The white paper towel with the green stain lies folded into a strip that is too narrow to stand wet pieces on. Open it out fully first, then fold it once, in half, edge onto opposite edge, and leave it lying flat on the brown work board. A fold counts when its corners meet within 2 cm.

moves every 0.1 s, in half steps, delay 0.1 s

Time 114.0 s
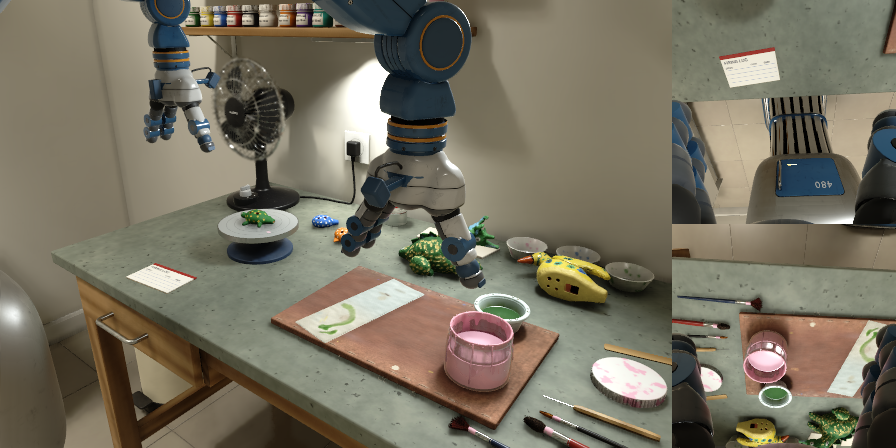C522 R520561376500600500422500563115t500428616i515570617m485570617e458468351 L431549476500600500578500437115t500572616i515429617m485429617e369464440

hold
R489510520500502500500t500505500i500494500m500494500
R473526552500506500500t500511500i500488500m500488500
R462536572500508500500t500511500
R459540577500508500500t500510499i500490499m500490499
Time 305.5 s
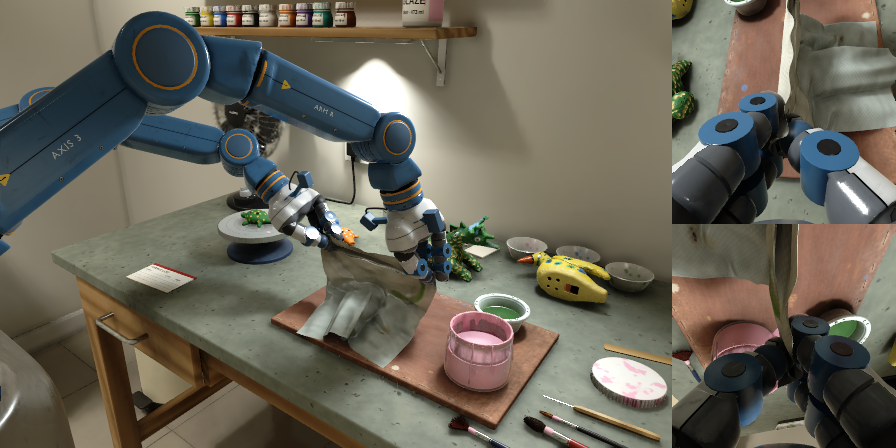C522 R535592425534594498562479576000t500496615i517509620m482507619e451513394 L496592457571563468445521419000t500504616i517492620m483492620e381541466

R529538535514498489500 L529536535515490493500
R528536533512500490500 L528538533515492493500
R528536531512500490500 L526538532515490495500
R524534532512500490500 L524534530513490496500
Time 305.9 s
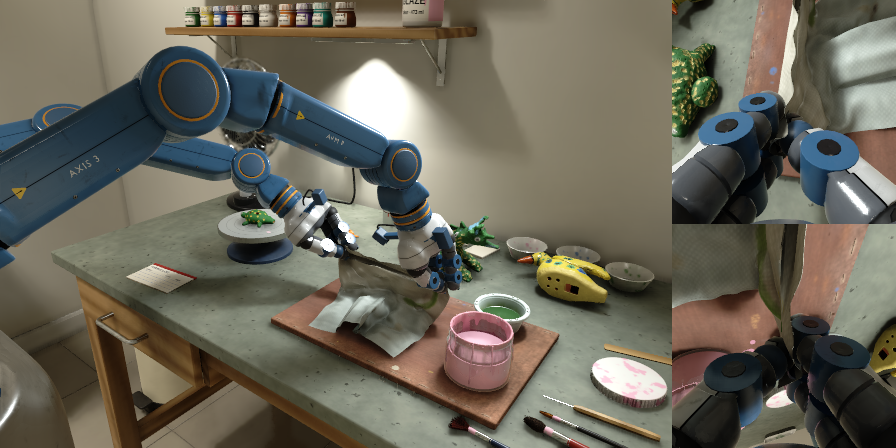C522 R542601433541591507559468574000t500496615i518509620m482507619e455521396 L502601465575563480452532419000t500504616i517492620m483492620e386548463

R521528525511500492500 L521526527513492496500
R516524521509500492500 L516524521512492498500
R515520518507500493500 L514520520510490500500
R515520516507500495500 L514518520510490500500
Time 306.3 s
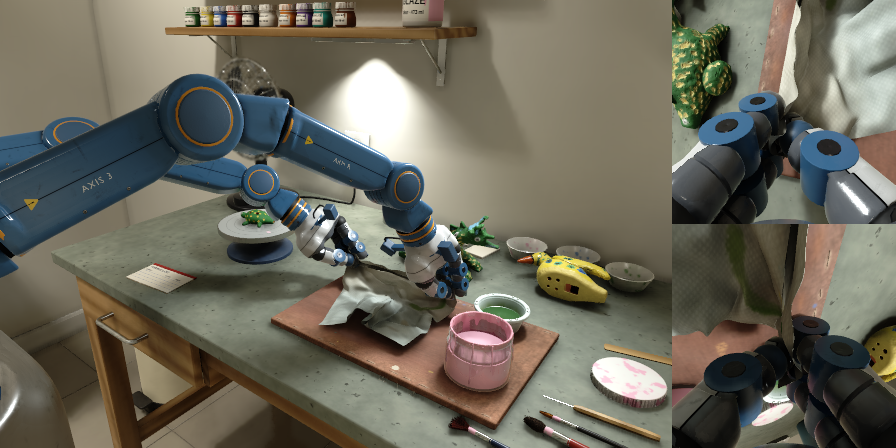C522 R546607439546588513557459571000t500496615i518509620m482507619e458528398 L507607470577563491457540419000t500504616i517492620m483492620e391553459

R515518516507500495500 L513518516510492498500
R513518514507500495500 L513518514510492498500
R508510509 L508510509
R502502502502500498500 L501502504
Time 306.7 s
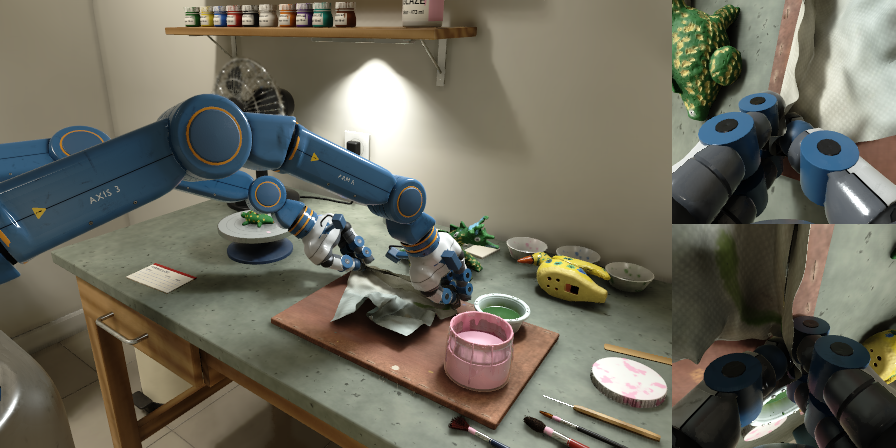C522 R549611442549585517556454569000t500496615i518509620m482507619e460534398 L510611474578562499462546420000t500504616i517492620m483492620e395556455

hold
hold
hold
hold
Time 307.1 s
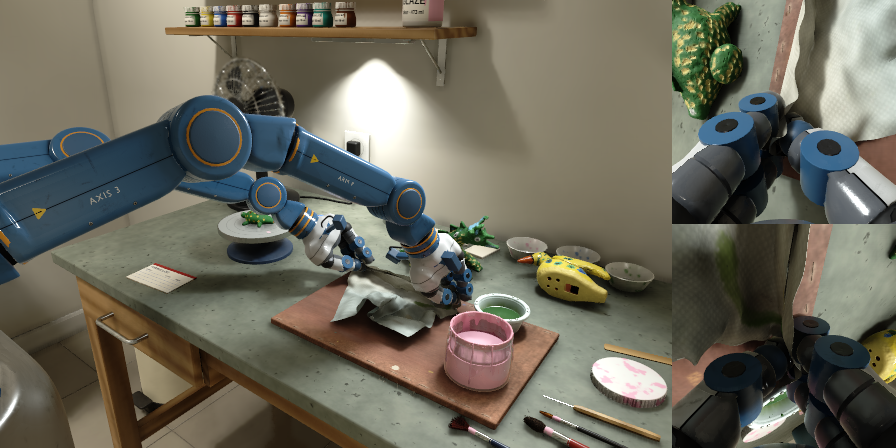C522 R549611442550585518555453569000t500496615i518509620m482507619e460534398 L510611474578562500463546420000t500504616i517492620m483492620e395556454

hold
R500496500m502495498
R500494500t500502498i498497499m502499500
R500492500t500489502i498507500m502509501
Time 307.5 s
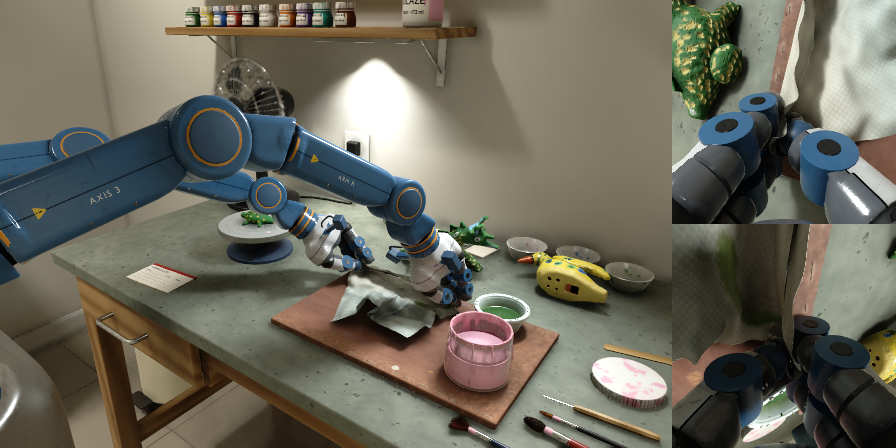C522 R549611443550585518556453569000t500496615i518509620m482507619e460534398 L510611474578562500463547420000t500504616i517492620m483492620e395556454

R500494498t500481501i498515499m502517500
R500496498t500478501i497517498m503518499
Rm501513498
Rt500491499i499509499m501509499
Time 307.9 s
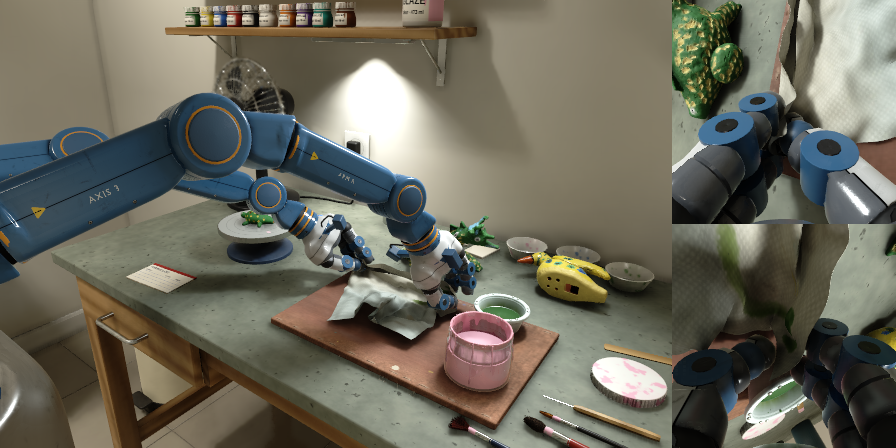C522 R549610442550585518556453569016t500480617i515518618m485518618e460534398 L510611474578562500463547420000t500504616i517492620m483492620e395556454

hold
Rm500503500
R498496500t500499500i500502500m500502500
R489482498t500499500
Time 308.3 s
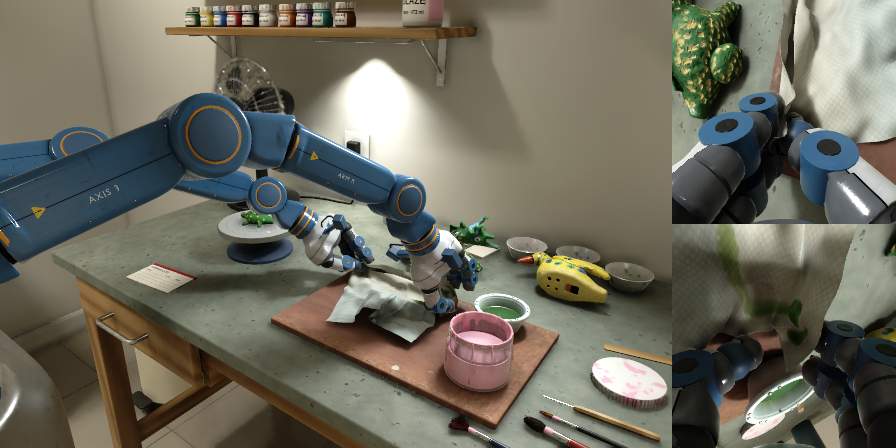C522 R549610442550585518556453569028t500474616i515524618m485524618e460534398 L510611474578562500463547420000t500504616i517492620m483492620e395556454

R480468493e480460504
R474464489e476450500
R471466485e479448494
R463474476503498506500e482444481
